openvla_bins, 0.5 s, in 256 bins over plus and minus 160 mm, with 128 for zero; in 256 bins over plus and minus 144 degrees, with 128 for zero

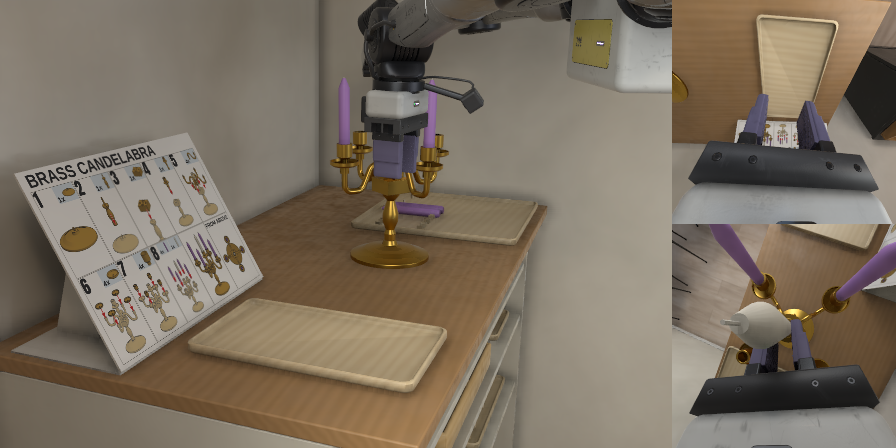R 109 -261 1446, 10 90 -41, -99 4 -15, 20. L 82 -80 1021, -2 96 26, -48 22 -85, 38. Base. Camera 1321, 1 -97 -26

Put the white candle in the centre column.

128 140 131 128 128 128 0 128 128 128 128 128 128 103 128 128 128
